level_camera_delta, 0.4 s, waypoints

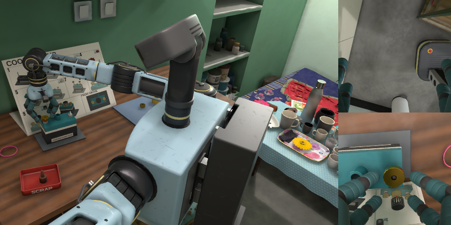R -397 694 972, 1 100 1, -84 1 -55, 36, tips 18 -26 131, 19 27 131, -19 25 131, -19 -25 131. L -400 590 313, 0 100 0, 44 0 90, 112, tips 19 66 131, 19 -66 131, -19 -66 131, -19 66 131. Base. Camera 811, 6 55 84, 99 -11 0

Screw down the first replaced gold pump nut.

R492500487500410500499t500499500i500500500m500501500r500500500 L500500500 B500500500
